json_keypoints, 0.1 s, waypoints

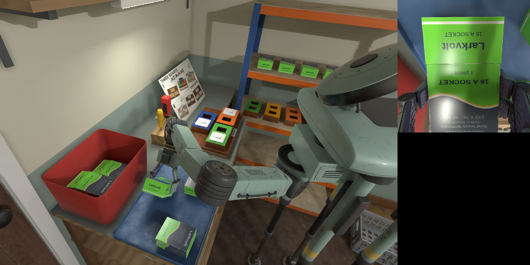R 697 -34 68, 20 57 -80, -94 33 1, 85. Base. Camera 588 548 788, -3 -80 -60, -100 -1 6
{"arm": {"points": [673.5, -102.0, 164.5, 746.2, -51.6, 68.0, 647.7, -16.6, 68.7]}, "base": [0.0, 0.0, 0.000]}

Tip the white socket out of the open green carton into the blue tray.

{"arm": {"points": [674.0, -101.2, 165.0, 742.8, -50.1, 68.0, 651.6, -17.6, 68.7]}, "base": [0.0, -0.4, 0.000]}
